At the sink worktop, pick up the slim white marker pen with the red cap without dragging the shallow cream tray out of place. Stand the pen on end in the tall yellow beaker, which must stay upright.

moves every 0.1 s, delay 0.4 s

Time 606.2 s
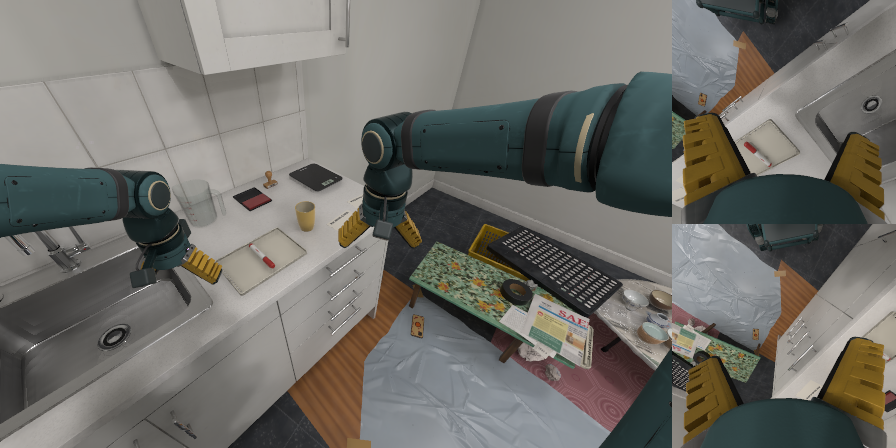C540 R518584341499600500400499502087e560515270 L423602334499600500400499502087e421516258

hold
L501500502
L502501505500499500500
L505502512500497500500
L508504518500496500495
L511506525500494500500
L511508530500493500496
L512510534500492500500
L514510538500491500495
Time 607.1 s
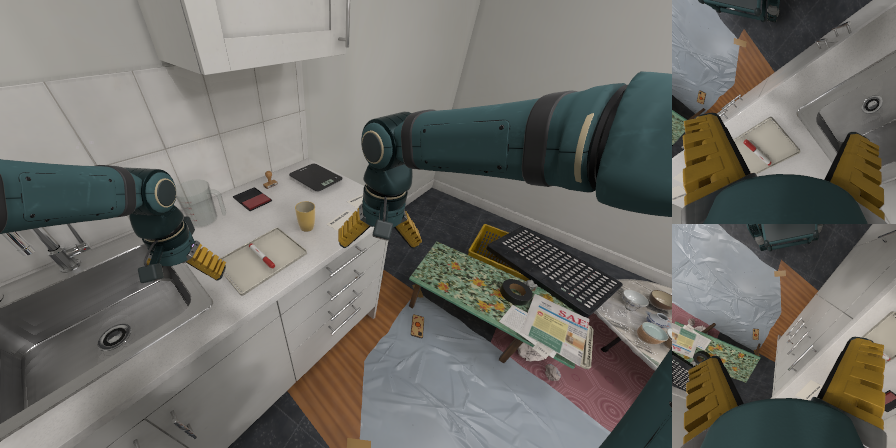C539 R518584341499600500400499502087e560515270 L425602337499600500400499499084e421517260

L514512539501490500500
L513514538501489500494
L514517538500488500500
L515519538500488500495
L515521536501488500500
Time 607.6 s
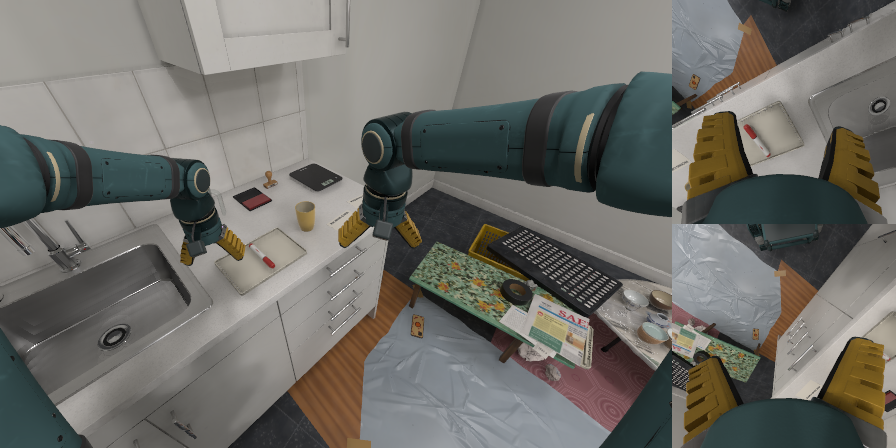C540 R518584341499600500400499502087e560515270 L432607354499600499401499485075e423521277

L512521533501488500494
L511522531501487500500
L510522528501487500494
L509522526501488500500
L507522524500489500495
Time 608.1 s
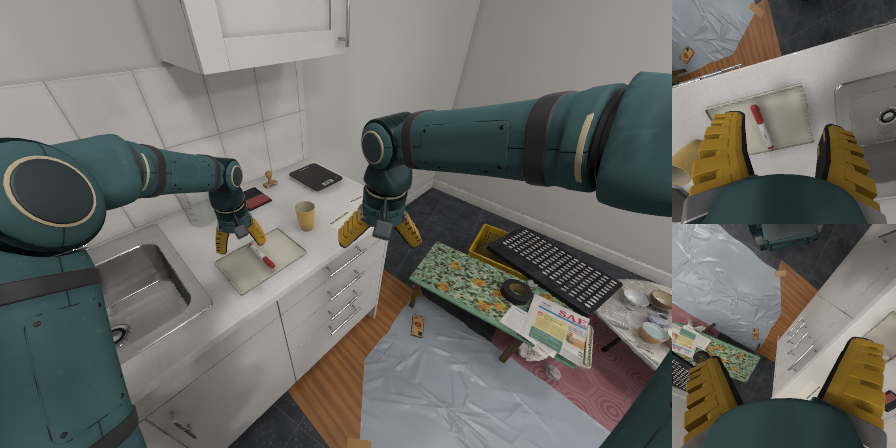C540 R518584341499600500400499502087e560515270 L439616374499600499407499464062e429531296

L505522520500489500500
L505522516501489500496
L505520512501491500500
L505518510500492500497
L503516508500493500500
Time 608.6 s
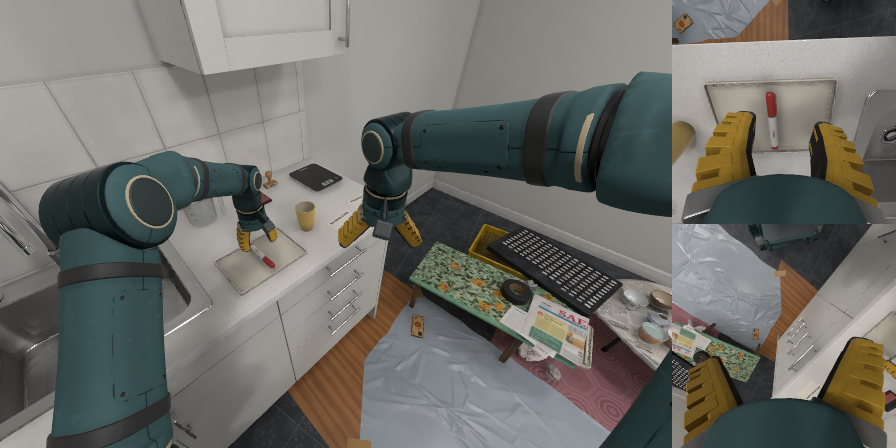C539 R518584341499600500400499502087e560515270 L444628388500600499417499444053e435543311

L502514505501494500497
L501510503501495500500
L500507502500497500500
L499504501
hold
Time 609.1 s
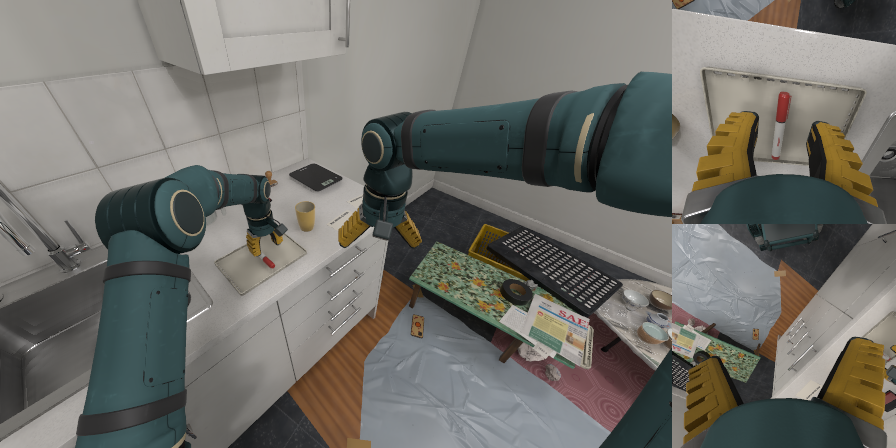C540 R518584341499600500400499502087e560515270 L446638394500600499427499432047e439552318

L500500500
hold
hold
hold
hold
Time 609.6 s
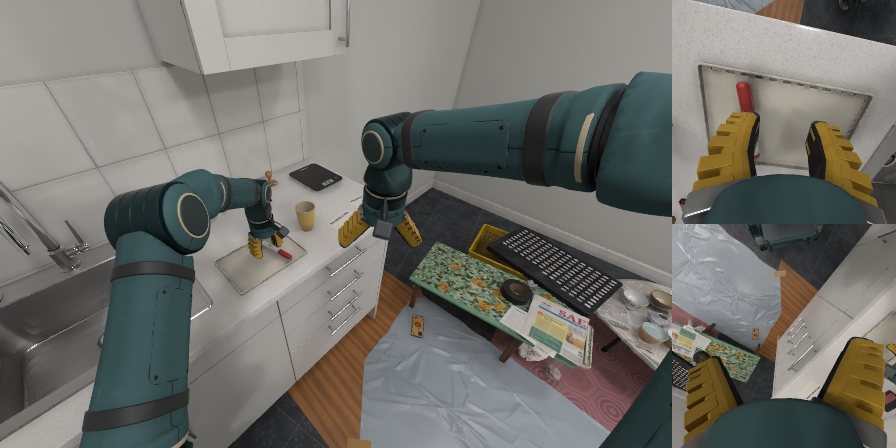C540 R518584341499600500400499502087e560515270 L446641394500600499429499429047e440554319

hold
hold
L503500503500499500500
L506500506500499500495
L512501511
